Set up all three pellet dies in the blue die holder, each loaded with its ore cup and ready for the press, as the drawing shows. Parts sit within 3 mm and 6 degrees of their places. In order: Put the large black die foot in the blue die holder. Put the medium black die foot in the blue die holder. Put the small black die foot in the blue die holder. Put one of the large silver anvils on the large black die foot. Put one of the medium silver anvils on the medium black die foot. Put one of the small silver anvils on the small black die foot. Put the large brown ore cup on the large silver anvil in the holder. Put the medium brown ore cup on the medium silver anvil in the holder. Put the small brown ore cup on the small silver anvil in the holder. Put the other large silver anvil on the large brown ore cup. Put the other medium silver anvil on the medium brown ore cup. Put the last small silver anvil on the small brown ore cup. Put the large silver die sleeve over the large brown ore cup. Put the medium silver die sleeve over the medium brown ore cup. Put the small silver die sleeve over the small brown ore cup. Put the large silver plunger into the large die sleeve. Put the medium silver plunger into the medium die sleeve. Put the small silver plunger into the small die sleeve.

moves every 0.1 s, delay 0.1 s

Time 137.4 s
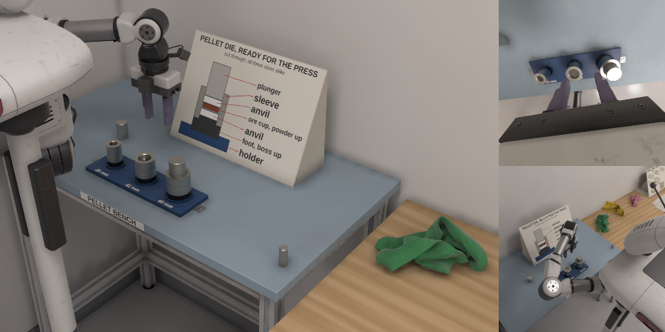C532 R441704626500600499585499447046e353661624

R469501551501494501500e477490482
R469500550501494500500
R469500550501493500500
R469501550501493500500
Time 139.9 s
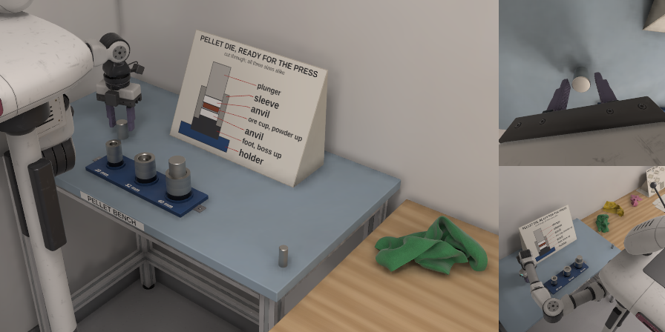C532 R414741675500600500594500466046e342681620

R500502500
hold
R500501500
hold
R500501500500500500492
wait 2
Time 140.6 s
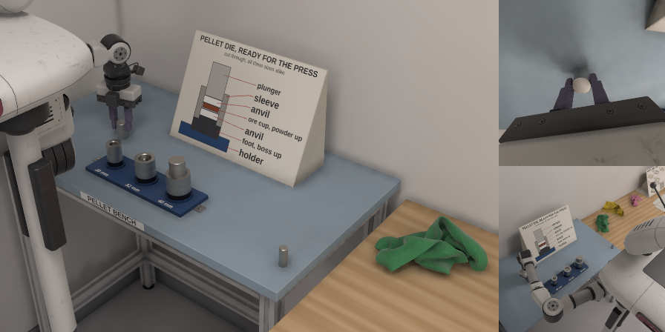C532 R414741675500600500594500466030e342681620

R500491499500501500490
R501479498
R503464493500501500500
R506455485500502500500
R511457474500504500500
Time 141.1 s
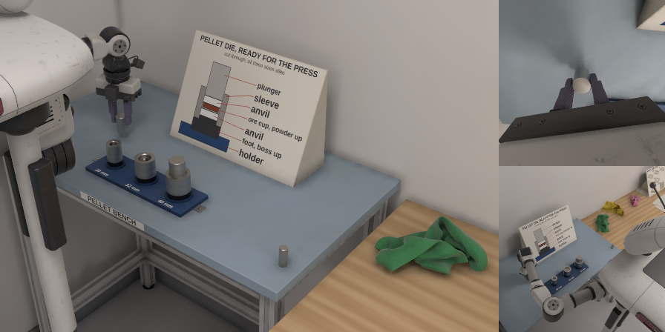C532 R415728672500600500593500464030e342674619

R515466464500506500500
R518478456499507500500
R520487452499507499500
R520494451500507499500
